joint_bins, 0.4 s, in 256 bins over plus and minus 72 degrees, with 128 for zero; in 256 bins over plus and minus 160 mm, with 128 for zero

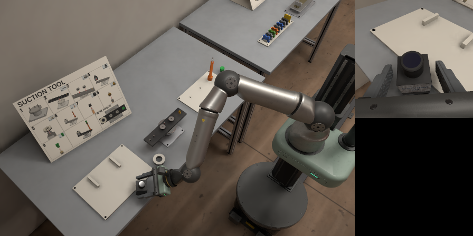R joints 64 70 53 98 -150 55 -70, 649 -386 37, 62 -63 -47, -66 -74 13, 68. Torso joints 493. Base. Camera 971 69 1249, -45 -38 -81, -66 75 1

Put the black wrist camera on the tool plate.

128 128 128 128 128 128 128 77 128 128 128 128
